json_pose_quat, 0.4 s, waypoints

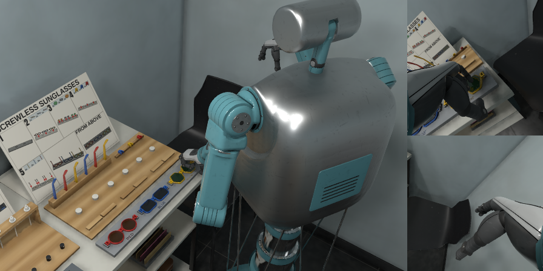R 485 -201 309, 0 0 -100, 100 0 0, 96, tips 15 -12 123, 21 106 124, 4 106 125. L 344 171 17, 6 -8 -100, -87 -50 -2, 30, tips 16 -15 107, 16 -78 107, 6 -44 74. Base. Camera -757 772 1264, 66 -38 -65, -45 -89 7
{"right": {"position": [0.485, -0.201, 0.309], "rotation": [0.000, 0.707, 0.707, 0.000], "gripper": 0.096, "thumb": [0.015, -0.012, 0.123], "index": [0.021, 0.106, 0.124], "middle": [0.004, 0.106, 0.125]}, "left": {"position": [0.344, 0.171, 0.017], "rotation": [0.017, 0.865, -0.499, 0.047], "gripper": 0.030, "thumb": [0.016, -0.015, 0.107], "index": [0.016, -0.078, 0.107], "middle": [0.006, -0.044, 0.074]}, "base": [0.000, 0.000, 0.000]}

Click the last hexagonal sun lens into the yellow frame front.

{"left": {"position": [0.343, 0.171, 0.024], "rotation": [0.017, 0.865, -0.499, 0.043], "gripper": 0.031, "index": [0.016, -0.079, 0.108]}}
